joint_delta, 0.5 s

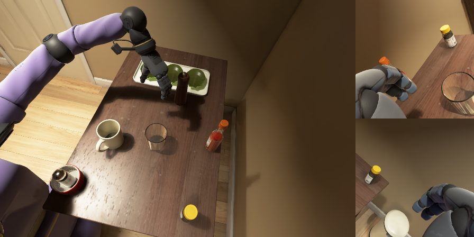R joints 144 6 -64 101 94 -115 96, 414 20 333, 0 0 -100, 100 0 0, 83, tips 17 -11 104, 26 92 107, 7 92 107. L joints -24 96 67 83 112 -84 -22, 522 531 203, -4 -9 -100, -90 43 0, 83, tips 17 11 104, 26 -92 106, 7 -92 106. Torso joints 131. Camera 647 126 669, -4 54 -84, 98 20 8

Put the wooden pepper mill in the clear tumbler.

R501500501500501500500500 L412638525209431568496500t500500500i500499500m500500500
